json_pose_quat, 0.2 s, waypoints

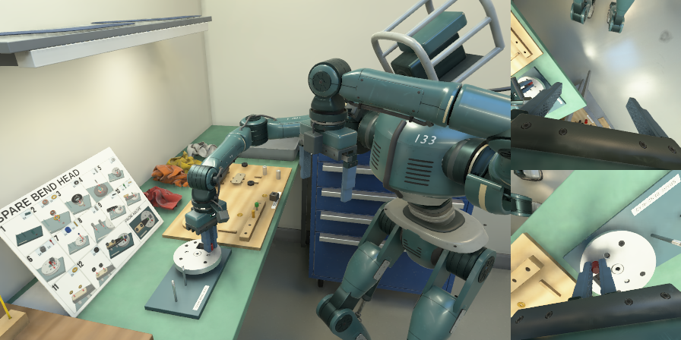R 564 -232 62, 0 1 -100, 94 33 0, 12. L 414 47 328, 0 0 -100, 0 100 0, 110. Base. Camera 853 519 662, -46 -78 -43, -85 52 -4
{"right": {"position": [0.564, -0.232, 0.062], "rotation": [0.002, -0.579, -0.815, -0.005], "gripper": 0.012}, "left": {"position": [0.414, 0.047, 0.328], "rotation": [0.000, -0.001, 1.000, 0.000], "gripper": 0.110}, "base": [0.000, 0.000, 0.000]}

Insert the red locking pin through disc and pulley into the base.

{"right": {"rotation": [0.003, -0.579, -0.815, -0.004], "gripper": 0.001}, "base": [-0.001, 0.000, 0.000]}
